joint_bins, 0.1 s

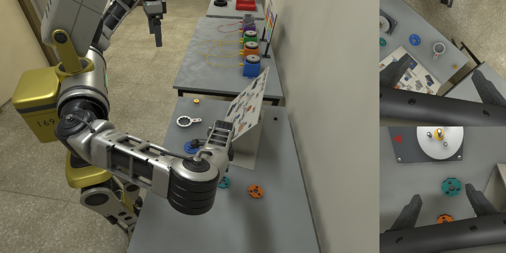R joints 100 50 -121 108 -91 66 -108, 415 -234 112, 0 0 -100, 28 96 0, 78. L joints 121 42 -72 110 -52 115 -99, 304 156 466, 0 0 -100, 0 100 0, 110. Torso joints 481. Base. Camera 184 -636 786, 21 68 -70, 95 -30 0

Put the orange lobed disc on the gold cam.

124 121 128 102 139 126 124 180 129 127 128 126 129 129 128 255 126 128 128 128
